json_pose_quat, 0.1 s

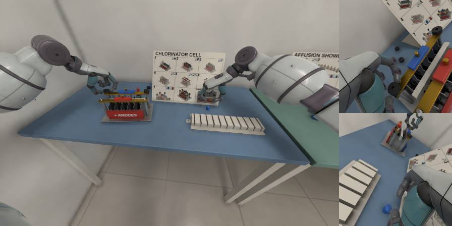R 834 15 56, 1 0 -100, -20 98 0, 19, tips 25 31 133, 25 86 135, 9 54 93. L 626 543 110, 0 0 -100, -100 9 0, 8, tips 8 -38 133, 42 -77 135, 9 -56 86. Camera 255 31 423, 71 28 -65, 37 -93 0
{"right": {"position": [0.834, 0.015, 0.056], "rotation": [0.003, -0.102, 0.995, -0.002], "gripper": 0.019, "thumb": [0.025, 0.031, 0.133], "index": [0.025, 0.086, 0.135], "middle": [0.009, 0.054, 0.093]}, "left": {"position": [0.626, 0.543, 0.110], "rotation": [0.000, 0.676, -0.737, -0.001], "gripper": 0.008, "thumb": [0.008, -0.038, 0.133], "index": [0.042, -0.077, 0.135], "middle": [0.009, -0.056, 0.086]}}

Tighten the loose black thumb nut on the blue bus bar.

{"right": {"position": [0.834, 0.016, 0.056], "middle": [0.009, 0.055, 0.092]}, "left": {"position": [0.626, 0.544, 0.110], "gripper": 0.015, "thumb": [0.020, -0.033, 0.133], "index": [0.032, -0.083, 0.135], "middle": [0.009, -0.056, 0.087]}}
